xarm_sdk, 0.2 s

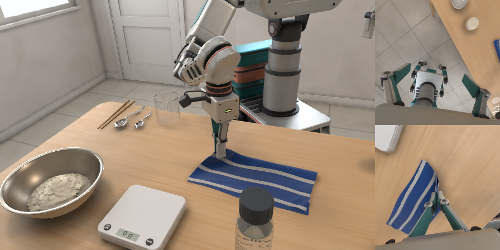R 505 -569 52, 0 0 -100, -100 1 0, 3. L 495 -19 284, 0 0 -100, 0 -100 0, 144. Camera 1089 -861 534, -81 28 -52, 37 93 -7
right.set_servo_cartesian([505.3, -569.3, 52.3, -179.9, 0.0, -90.8])
right.set_gripper_position(20)
left.set_servo_cartesian([494.7, -19.4, 284.2, -180.0, -0.1, 0.1])
left.set_gripper_position(850)

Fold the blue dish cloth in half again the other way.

right.set_servo_cartesian([568.2, -569.7, 54.3, -179.8, 0.0, -90.9])
right.set_gripper_position(33)
left.set_servo_cartesian([494.9, -19.4, 283.8, -180.0, 0.0, 0.1])
